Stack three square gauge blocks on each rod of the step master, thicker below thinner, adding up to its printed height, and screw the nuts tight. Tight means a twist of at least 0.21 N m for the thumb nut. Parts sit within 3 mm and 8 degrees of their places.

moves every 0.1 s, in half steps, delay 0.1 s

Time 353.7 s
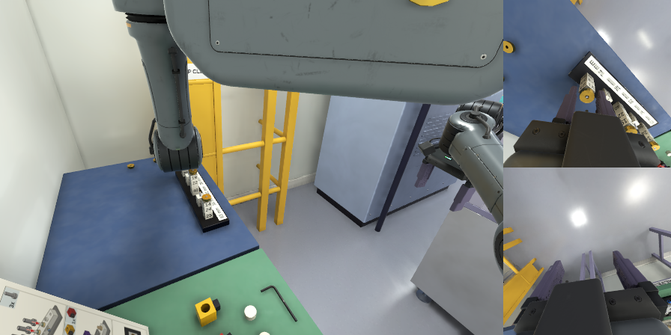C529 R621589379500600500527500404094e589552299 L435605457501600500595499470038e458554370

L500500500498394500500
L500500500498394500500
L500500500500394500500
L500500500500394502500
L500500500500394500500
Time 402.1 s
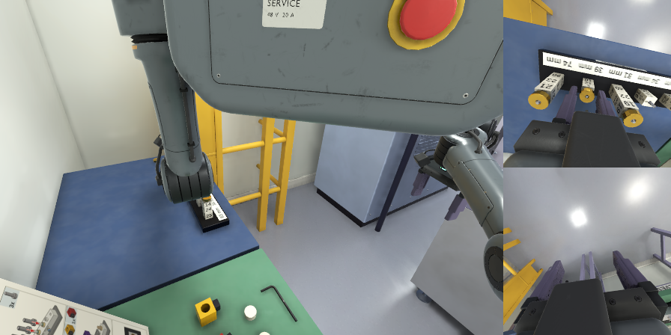C529 R621597379500600500527500404094e589559299 L443613442500600500565500424038e465563355

L500500500500394500500
L500500500500394500500
L500500500500394500500
L500500500500394500500
L500500500500394500500
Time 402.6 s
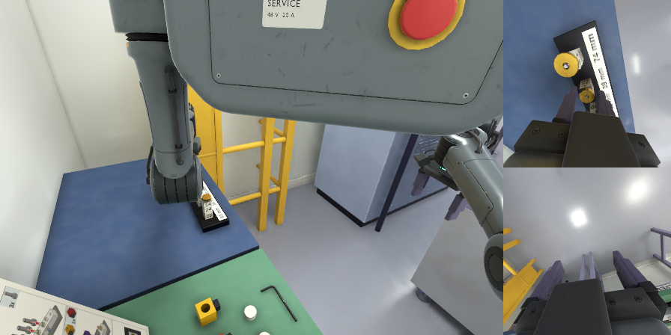C529 R621597379500600500527500404094e589559299 L443614442500600500599500517038e460563353

L500500500500394500500
L500500500500394500500
L500500500500392500500
L500500500500392500500
L500500500500394500500
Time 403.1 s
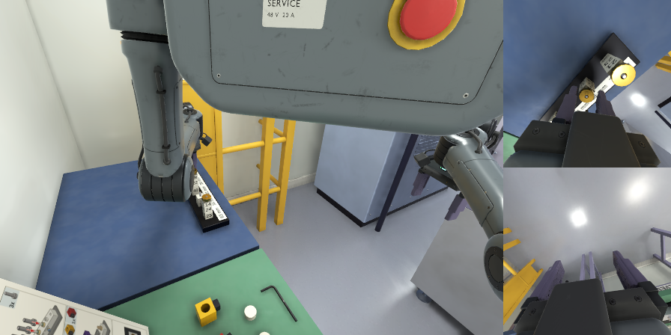C529 R621597379500600500527500404094e589559299 L443614442500600500535500594038e455563355

L500500500500394500500
L500500500500394500500
L500500500500394500500
L500498502500394500500
L500498502500394500500
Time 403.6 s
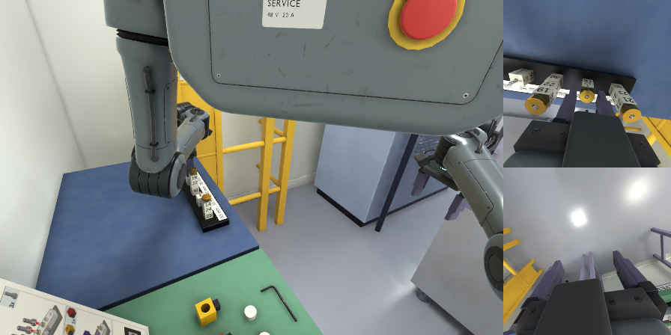C529 R621597379500600500527500404094e589559299 L443614442500600500438500578038e449562359

L498500500500394500500e481496516
L500500498500394500500e491498508
L502500500498394500500e498500502
L500500500498394500500
L500500500500404500500e493500505
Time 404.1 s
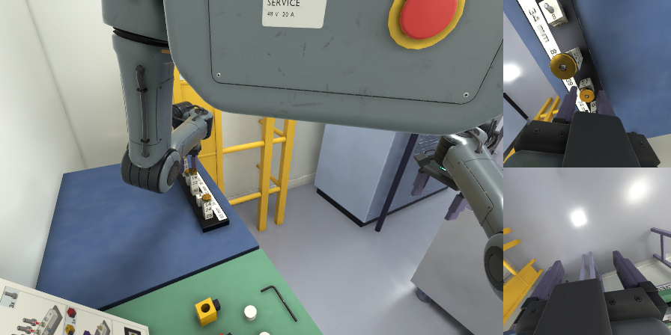C529 R621597379500600500527500404094e589559299 L443613442500600500401500487038e445561362

L498500500500432500500
L502502500500462500500
L500500502500484500500
hold
hold
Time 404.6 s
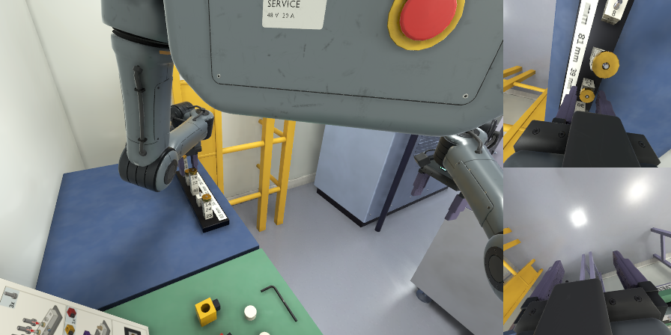C529 R621597379500600500527500404094e589559299 L443614442500600500417500444038e445561363

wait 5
L500502500500500500462
hold
hold
hold
hold
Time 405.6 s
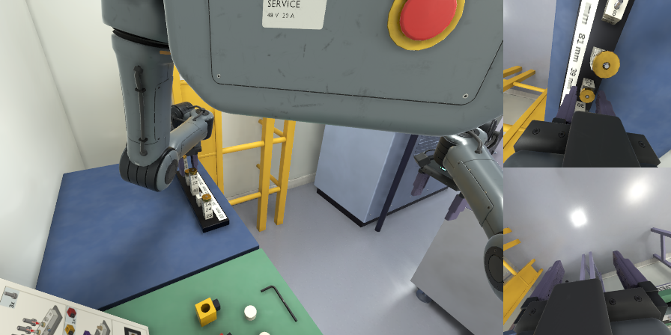C529 R621597379500600500527500404094e589559299 L443614442500600500417500445029e445561363

hold
L502500500500506500500
L502500500500520500500
L502500500500544500500
L502500500500576500500
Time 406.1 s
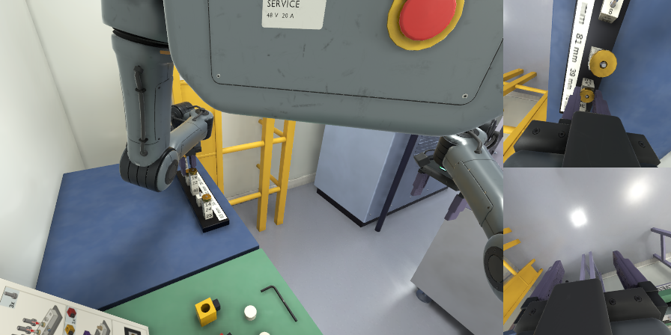C529 R621597379500600500527500404094e589559299 L443614442500600500411500455026e446561362

L500500500500598500500
L500500500500606500500
L500500500500606500500
L500500500500606500500
L500500500500606500500
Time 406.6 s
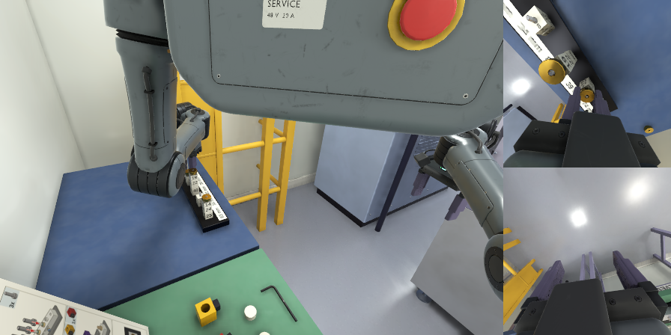C529 R621597379500600500527500404094e589559299 L443614442500600500411500546026e452562357

L500500500500608500500
L500500500500608500500
L498500500500606500500
L498500500500606500500
L498500500500606500500
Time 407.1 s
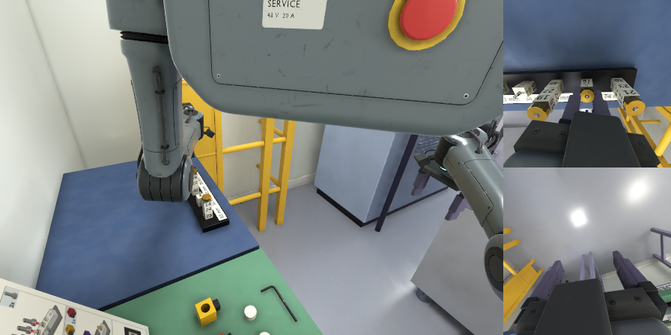C529 R621597379500600500527500404094e589559299 L443614442500600500495500600026e458563354

L498500500500606500500
L498500502500606500500
L498500502500606500500
L498500502500606500500
L498500502500606500500
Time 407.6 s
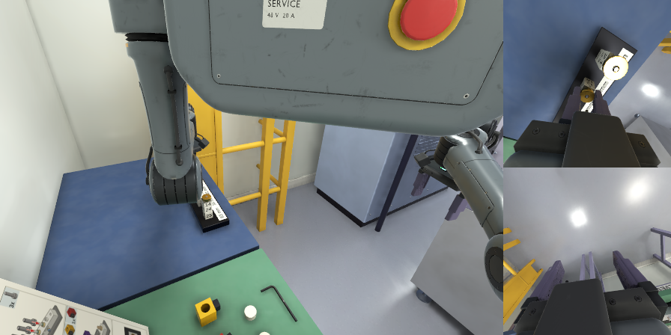C529 R621597379500600500527500404094e589559299 L443614442500600500583500555026e463563353

L498500502500606500500
L500500502500606500500e519498517
L500500502500606500500
L500500502500608500500
L500500502500608502500
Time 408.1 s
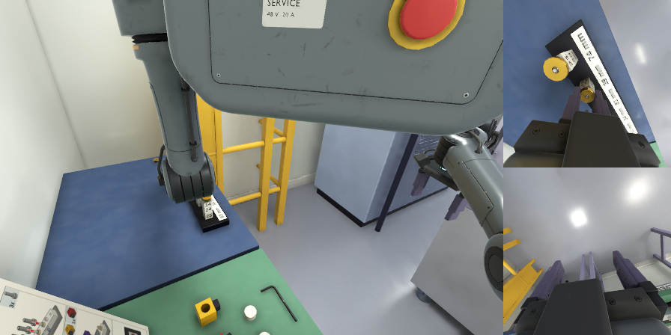C529 R621597379500600500527500404094e589559299 L443614442500600500590500457026e468563357

L500500502500606502500
L500500502500606500500
L502500502500606500500
L502500502500606500500
L502500502500606500500
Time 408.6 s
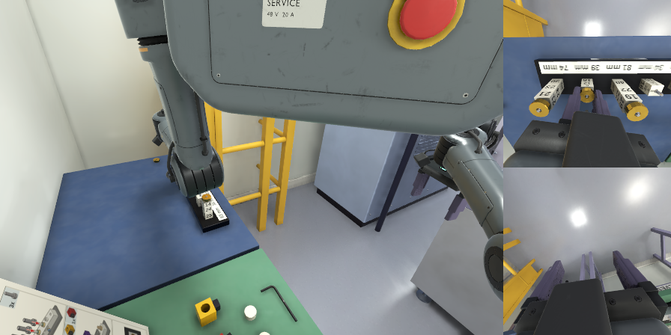C529 R621597379500600500527500404094e589559299 L443614442500600500509500400026e471562363

L502500500500606500500
L502500500500608500500
L502500500500608500500e504498511
L502500500500606500500e499502496
L502500500500606500500e499502496
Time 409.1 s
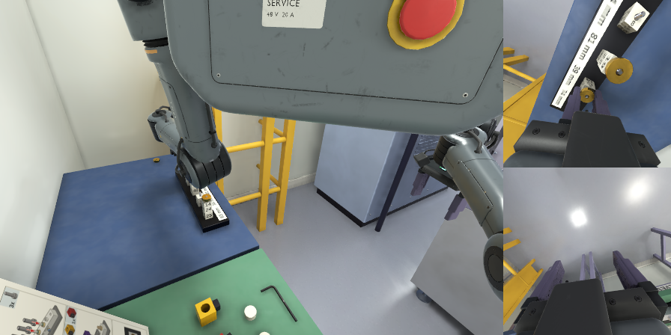C529 R621597379500600500527500404094e589559299 L443614442500600500418500442026e473561367

L502500500500594500500e500500500
L502500500500568500500
L500500498500540500500
L500500498500516500500
hold
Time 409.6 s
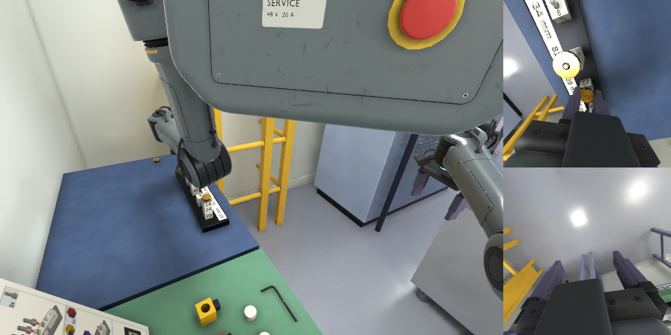C529 R621597380500600500527500404094e589559299 L443614442500600500400500504026e473561368

hold
L500500500500500500512
hold
hold
hold
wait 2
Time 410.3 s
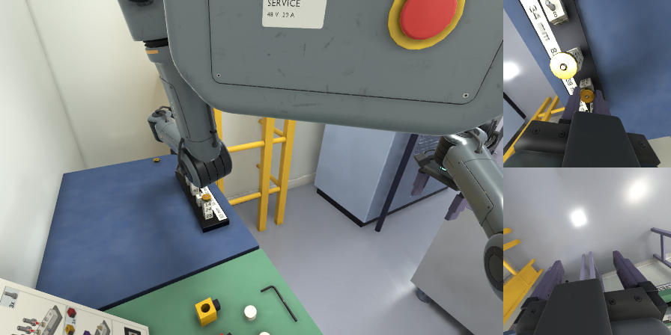C529 R621597379500600500527500404094e589559299 L443614442500600500400500505038e473561368

L500500500500492500500
L500500500500478500500
L500500500500458500500
L500500498500426500500
L500500498500402500500
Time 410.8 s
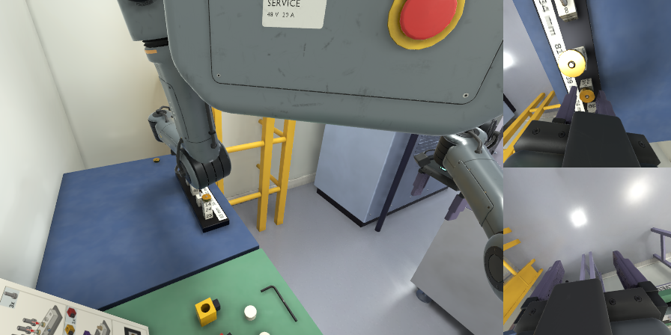C529 R621597379500600500527500404094e589559299 L443614442500600500402500479038e472561366

L500500500500394500500
L500500500500394500500
L500500500500394500500
L500500500500394502500
L500500500500394502500
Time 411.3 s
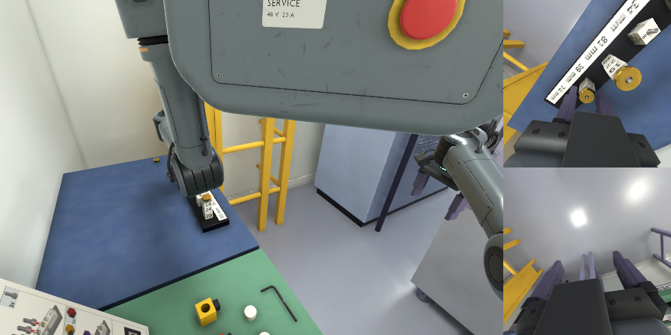C529 R621597379500600500527500404094e589559299 L443614442500600500467500406038e469563359

L500500500500392500500
L500500500500392500500
L500500500500394500500
L500500500500394500500
L500500500500394500500
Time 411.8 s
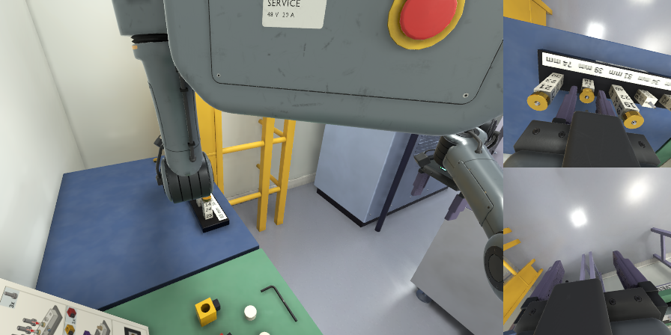C529 R621597379500600500527500404094e589559299 L443614442500600500565500424038e465563355

L500500500500394500500
L500500500500394500500
L500500500500394500500
L500500500500394502500
L500500500500394500500
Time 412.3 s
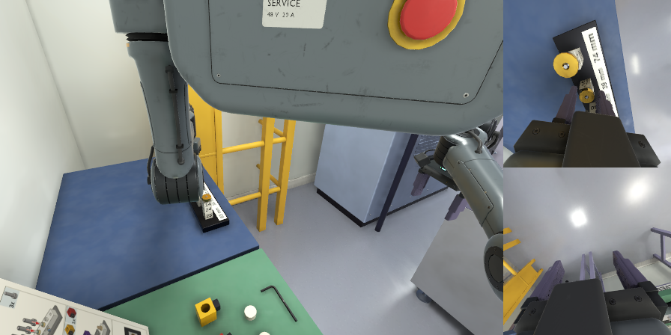C529 R621597379500600500527500404094e589559299 L443614442500600500598500517038e460563353

L500500500500394500500
L500500502500394500500
L500500500500394500500
L500500500500394500500
L500500500500394500500
